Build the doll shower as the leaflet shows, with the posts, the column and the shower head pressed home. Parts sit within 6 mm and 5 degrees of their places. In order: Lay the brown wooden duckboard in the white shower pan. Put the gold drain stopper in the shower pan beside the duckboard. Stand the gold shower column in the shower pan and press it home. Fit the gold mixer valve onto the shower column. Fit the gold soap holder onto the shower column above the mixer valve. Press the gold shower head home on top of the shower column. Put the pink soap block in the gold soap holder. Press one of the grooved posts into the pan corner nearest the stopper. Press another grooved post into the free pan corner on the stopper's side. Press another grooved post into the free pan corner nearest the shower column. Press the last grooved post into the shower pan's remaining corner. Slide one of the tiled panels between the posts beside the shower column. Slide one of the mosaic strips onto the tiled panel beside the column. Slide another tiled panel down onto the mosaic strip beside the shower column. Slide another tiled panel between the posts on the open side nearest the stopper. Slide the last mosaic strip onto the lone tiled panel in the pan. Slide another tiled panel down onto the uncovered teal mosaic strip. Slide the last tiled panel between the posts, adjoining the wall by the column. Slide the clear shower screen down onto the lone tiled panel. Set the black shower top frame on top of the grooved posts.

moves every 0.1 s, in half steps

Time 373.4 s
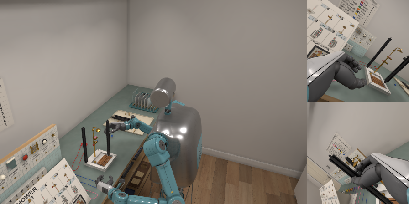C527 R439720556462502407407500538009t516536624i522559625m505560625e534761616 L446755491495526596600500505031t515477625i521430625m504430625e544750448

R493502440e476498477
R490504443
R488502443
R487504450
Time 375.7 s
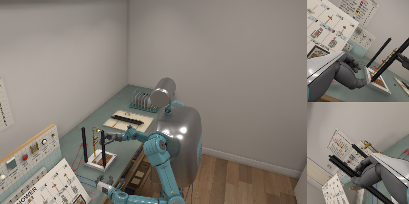C527 R436725533460498408408503540009t516536624i522559625m505560625e533763597 L446755491495526596600500505031t515477625i521430625m504430625e544750448

hold
R500502500
hold
hold
Rt502521492i498485494
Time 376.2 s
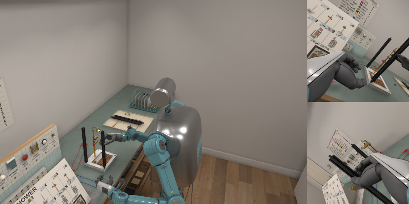C527 R436726533460497408408503540009t516536624i522559625m505560625e533763597 L446755491495526596600500505031t515477625i521430625m504430625e544750448

hold
hold
R500500498
hold
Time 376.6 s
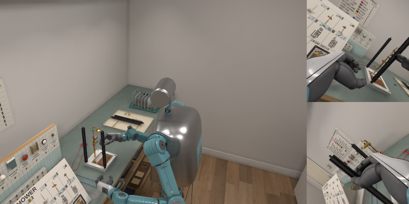C527 R436726533460497408408503540009t516535624i521559625m505560625e533763597 L446755491495526596600500505031t515477625i521430625m504430625e544750448

hold
R500500498
hold
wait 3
R502504500
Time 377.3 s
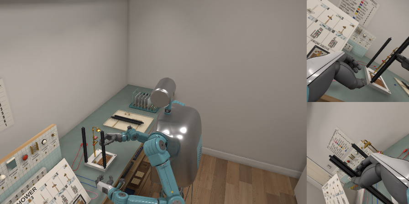C527 R436726532460497408408503540009t516535624i521559625m505560625e533763596 L446755491495526596600500505031t515477625i521430625m504430625e544750448

R502506500
R500506500
R498506500
R498508500
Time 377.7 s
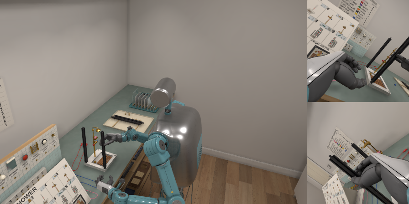C527 R436726532460497408408503540009t516535624i521559625m505560625e534763596 L446755491495526596600500505031t515477625i521430625m504430625e544750448

R498510500
R500500500
hold
hold
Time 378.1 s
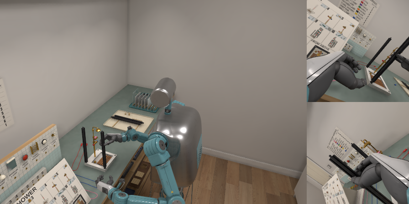C527 R436726532460497408408503540009t516535624i521559625m505560625e533763596 L446755491495526596600500505031t515477625i521430625m504430625e544750448

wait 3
R500498500
R500496500e494498510
R498496500500500502500
R499496502499500504500e494498516
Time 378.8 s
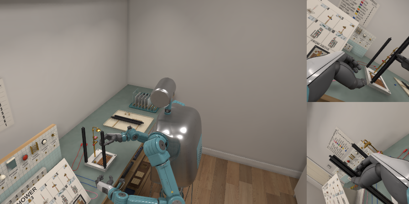C527 R436726532460497408408503540009t516535624i521559625m505560625e533763598 L446755491495526596600500505031t515477625i521430625m504430625e544750448

hold
R500500500500500502500
hold
R500500500
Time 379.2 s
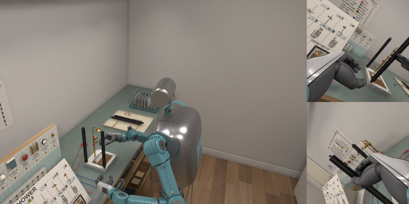C527 R436726533460497408408501540009t516535624i521559625m505560625e532763599 L446755491495526596600500505031t515477625i521430625m504430625e544750448

hold
Rt501521492
hold
hold
hold
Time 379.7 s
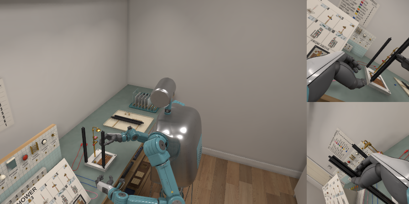C527 R436726533460497408408501540009t515535624i521559625m505560625e532763599 L446755491495526596600500505031t515477625i521430625m504430625e544750448

R501502498
hold
hold
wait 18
Rt503521492m499494498
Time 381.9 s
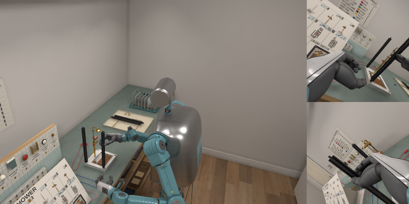C527 R436726532460497408408501540009t515535624i521559625m505560625e532763599 L446755491495526596600500505031t515477625i521430625m504430625e544750448

hold
hold
hold
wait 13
R502500501
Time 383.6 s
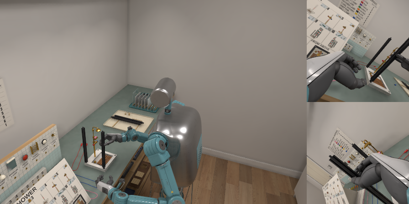C527 R436726532460497408408501540009t515535624i520559625m503560625e532763599 L446755491495526596600500505031t515477625i521430625m504430625e544750448

R505500503
hold
hold
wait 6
R502498500
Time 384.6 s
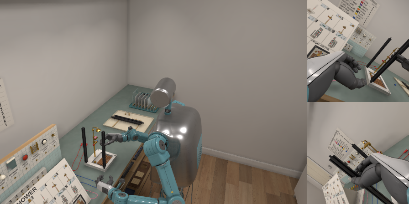C527 R436726533460497408408501540009t515535624i520559625m503560625e533763599 L446755491495526596600500505031t515477625i521430625m504430625e544750448

hold
hold
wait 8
R500502500
R500504500
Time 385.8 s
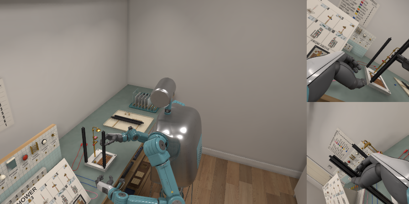C527 R437726533460497408408501540009t515535624i520559625m503560625e533763599 L446755491495526596600500505031t515477625i521430625m504430625e544750448

R500508500
R500508500
R500508500
R500508500t502520492
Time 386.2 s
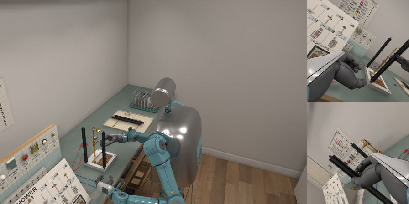C527 R437727533460497408408501540009t515535624i520559625m503560625e534763599 L446755491495526596600500505031t515477625i521430625m504430625e544750448

R500510500
R500512500
R500498500
hold
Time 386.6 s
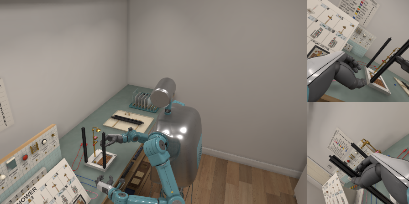C527 R437728533460497408408501540009t514535624i520559625m503560625e534763599 L446755491495526596600500505031t515477625i521430625m504430625e544750448

hold
R500496500
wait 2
R500498500
R500502500
R500504500
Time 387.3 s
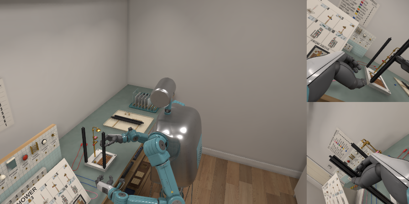C527 R437728533460497408408501540009t514535624i520559625m503560625e534763599 L446755491495526596600500505031t515477625i521430625m504430625e544750448

R502506500
R500510500
R500512500
R500514500
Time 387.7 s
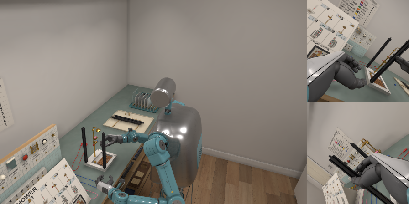C527 R437728532460496408408501540009t515535624i521559625m503560625e535763599 L446755491495526596600500505031t515477625i521430625m504430625e544750448

R500514500
R498516500
R498518500
R498520500t500520493
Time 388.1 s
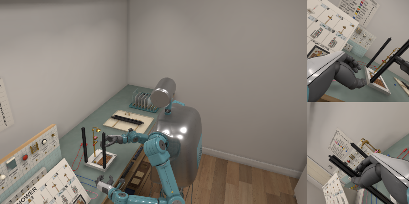C527 R437729533460495408408500540009t516535624i521559625m503560625e535763599 L446755491495526596600500505031t515477625i521430625m504430625e544750448

R498522500
R498524500
R498524500
R498522500
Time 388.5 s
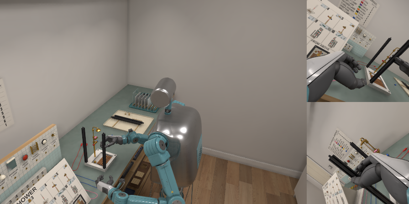C527 R437730533460495408408500540009t516535624i521559625m503560625e535763599 L446755491495526596600500505031t515477625i521430625m504430625e544750448

R498524500
R500526500
R500528500t498520492
R498530500t501522491i499486495m501493497
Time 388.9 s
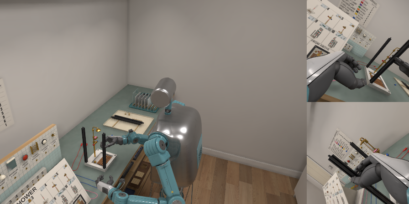C527 R437730532460494408408499540009t517535624i521559625m503560625e536764599 L446755491495526596600500505031t515477625i521430625m504430625e544750448

R498532500
R498534500
hold
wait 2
R498526500
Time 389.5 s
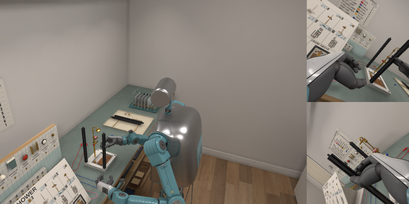C527 R437731532460494409408499540009t520536624i521559625m504561625e536764599 L446755491495526596600500505031t515477625i521430625m504430625e544750448

R498524500
R498520500
R498518500
R498516500
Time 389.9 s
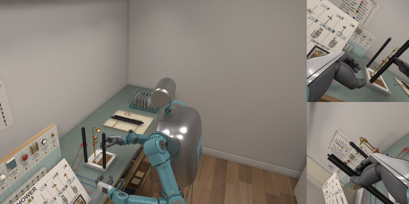C527 R437731532460495409408500540009t520536624i521559625m504561625e536764599 L446755491495526596600500505031t515477625i521430625m504430625e544750448

R498514500
R498510500
R500508500
R500506500
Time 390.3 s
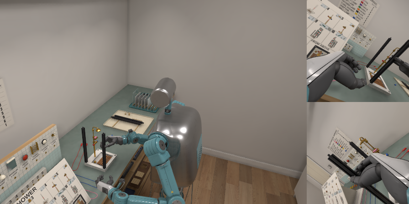C527 R437731532460496408408500540009t519536624i521559625m504561625e536764599 L446755491495526596600500505031t515477625i521430625m504430625e544750448

R500504500
R500502500
R500500500
R500498500
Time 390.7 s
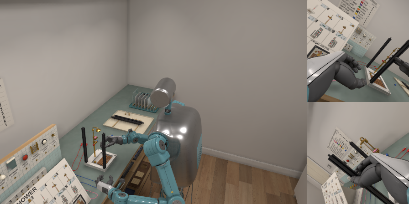C527 R437730532460497408408501540009t518536624i521559625m504561625e536764599 L446755491495526596600500505031t515477625i521430625m504430625e544750448

R500496500t501521491
R500494500
hold
R500496502
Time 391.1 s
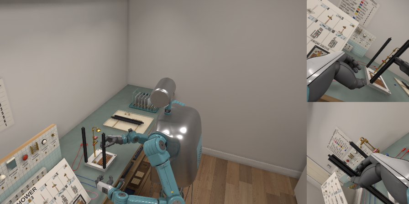C527 R437730532460497408408501540009t518536624i520559625m504561625e535763599 L446755491495526596600500505031t515477625i521430625m504430625e544750448

hold
hold
hold
R500500500
R500504500
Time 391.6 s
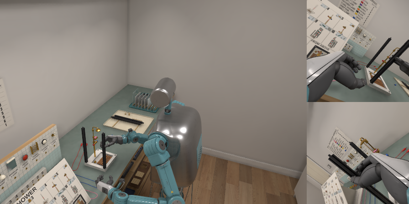C527 R437730533460497408408501540009t518536624i520559625m504561625e535763599 L446755491495526596600500505031t515477625i521430625m504430625e544750448

Rt503521491
hold
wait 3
R498502499500500498500
R496500499501500496500
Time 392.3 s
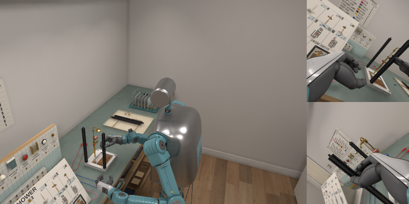C527 R437730533460497408408501540009t519536624i521559625m504561625e535763599 L446755491495526596600500505031t515477625i521430625m504430625e544750448

hold
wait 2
Rt501511496i500492497m500496498
Rt500499500i500499500m500499500
Ri500501500m500501500
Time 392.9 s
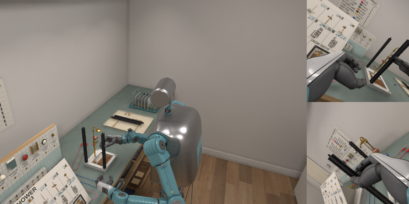C527 R436730533460498408408502540010t519535624i521559625m504561625e535763599 L446755491495526596600500505031t515477625i521430625m504430625e544750448

Rt500499500i500502500m500502500
Rt500499500i500503500m500503500
Rt500498500i500503500m500503500
Rt499491500i500509500m500507500
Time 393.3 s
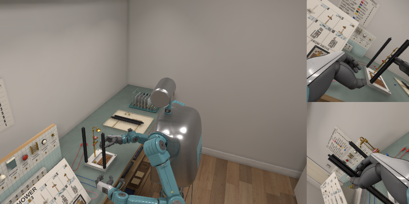C527 R436730533460498408408502540015t519533624i521562626m504563625e535763599 L446755491495526596600500505031t515477625i521430625m504430625e544750448

Rt498491500i500507500
Rt497493500m500504500
hold
hold
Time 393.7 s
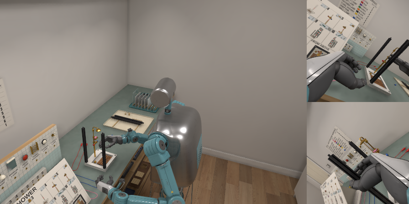C527 R436730533460498408408503540030t516524624i521569626m504569625e535763599 L446755491495526596600500505031t515477625i521430625m504430625e544750448

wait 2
R500500502
R502500508
R506498515
R507498521
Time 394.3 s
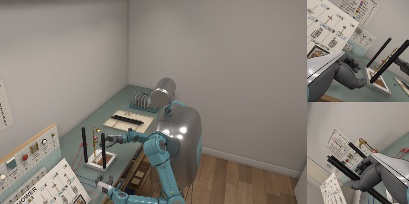C527 R437730535460498408408503540030t516524624i521569626m504569625e535763600 L446755491495526596600500505031t515477625i521430625m504430625e544750448

R508498531
R509496543502500501500
R509494558504500501500e502492565
R507494568506500499500
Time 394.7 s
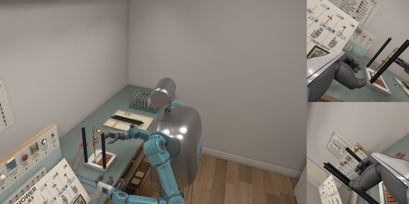C527 R439730543460499408408501540030t516524624i521569626m504569625e537763610 L446755491495526596600500505031t515477625i521430625m504430625e544750448

R504492581506500499500
R502492590508500498500
R503494592510502498500
R502494590511506495500
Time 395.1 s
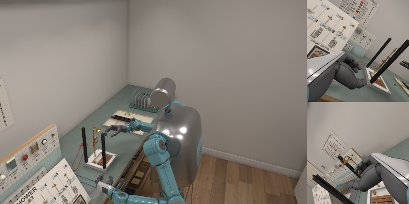C527 R439728564458506409409501542030t516524624i521569626m504569625e538757628 L446755491495526596600500505031t515477625i521430625m504430625e544750448

R499496585513512493500e514466564
R498496581514516490500
R497500577515520488500
R496502573517524485500
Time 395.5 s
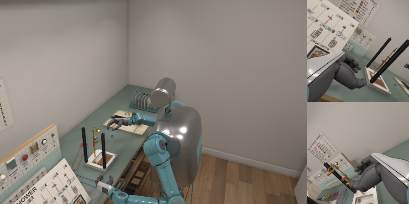C527 R439728581448519417415503553030t516524624i521569626m504569625e542751640 L446755491495526596600500505031t515477625i521430625m504430625e544750448

R495504569518526483500
R495502569518528483500
R495502569519528485500
R495504569519528485500
